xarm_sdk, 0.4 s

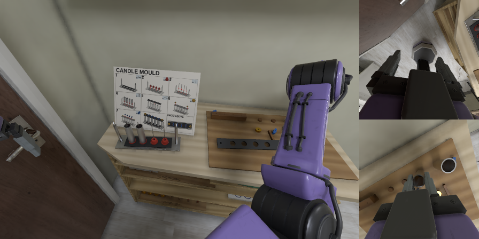R 272 -847 945, 18 -29 -94, -85 -52 0, 29. L 511 185 1106, 0 0 -100, 0 -100 0, 94. Base. Head -34 43. Camera 119 -47 1425, 60 -41 -69, -56 -83 0
right.set_servo_cartesian([271.8, -847.2, 944.7, -179.9, -19.8, -58.4])
right.set_gripper_position(265)
left.set_servo_cartesian([511.4, 185.4, 1105.9, -180.0, 0.0, 0.0])
left.set_gripper_position(850)
base.move(0.0, 0.0, 0.0)
head.move(-34.1, 43.4)

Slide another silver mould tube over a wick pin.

right.set_servo_cartesian([281.9, -822.6, 988.2, -179.9, -19.8, -54.1])
right.set_gripper_position(10)
left.set_servo_cartesian([511.4, 185.6, 1105.8, -180.0, 0.0, 0.0])
